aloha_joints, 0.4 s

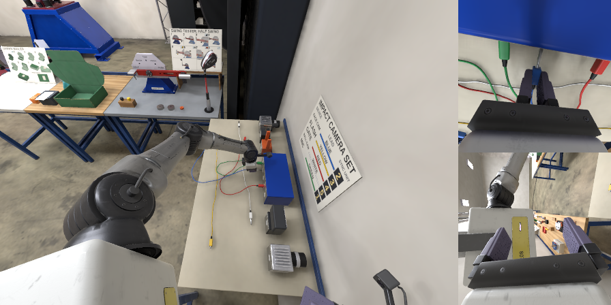R joints 33 19 -32 124 115 -84 31, 307 -11 1275, -60 78 -19, 34 4 -94, 94. L joints 39 56 -69 65 79 -47 -20, 501 507 857, 19 -9 -98, -42 -91 0, 13. Torso joints 521. Base. Head 69 52. Camera 187 70 1664, 22 58 -78, 93 -36 0
[0.678, 0.982, -1.204, 1.130, 1.383, -0.814, -0.354, 0.14, 0.577, 0.325, -0.556, 2.159, 2.014, -1.471, 0.539, 1.00, 0.521, 0.000, 0.000, 0.000, 1.200, 0.901]

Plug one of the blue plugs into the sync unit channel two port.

[0.681, 0.972, -1.201, 1.117, 1.389, -0.818, -0.354, 0.00, 0.577, 0.326, -0.555, 2.159, 2.014, -1.471, 0.539, 1.00, 0.521, 0.000, 0.000, 0.000, 1.198, 0.901]
